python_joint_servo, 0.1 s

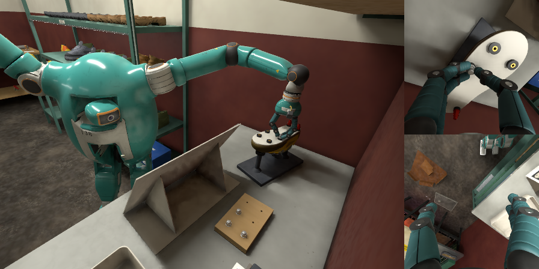R joints -5 147 35 84 -35 101 114, 365 -306 468, 0 0 -100, 0 100 0, 126, tips 0 -75 146, 12 74 147, -12 74 147. L joints 98 132 -105 83 -73 84 -146, 173 715 198, 0 -1 -100, -41 -91 1, 5, tips 0 12 145, 12 -10 146, -12 -10 146. Torso joints 479. Base. Camera 850 334 600, -86 8 -51, 7 100 4
right.servo_j([-0.091, 2.566, 0.609, 1.459, -0.618, 1.761, 1.983])
right.gripper.move(0.126)
right.move_thumb(0.000, -0.075, 0.146)
right.move_index(0.012, 0.074, 0.147)
right.move_middle(-0.012, 0.074, 0.147)
left.servo_j([1.718, 2.301, -1.835, 1.446, -1.272, 1.463, -2.554])
left.gripper.move(0.005)
left.move_thumb(0.000, 0.012, 0.145)
left.move_index(0.012, -0.010, 0.146)
left.move_middle(-0.012, -0.010, 0.146)
torso.move(0.479)
base.move(0.000, 0.000, 0.000)

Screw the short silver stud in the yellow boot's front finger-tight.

right.servo_j([-0.083, 2.564, 0.610, 1.460, -0.619, 1.765, 1.986])
left.servo_j([1.748, 2.305, -1.844, 1.436, -1.286, 1.479, -2.727])
left.gripper.move(0.000)
left.move_thumb(0.000, -0.006, 0.136)
left.move_index(0.012, 0.004, 0.140)
left.move_middle(-0.012, 0.000, 0.142)
torso.move(0.478)
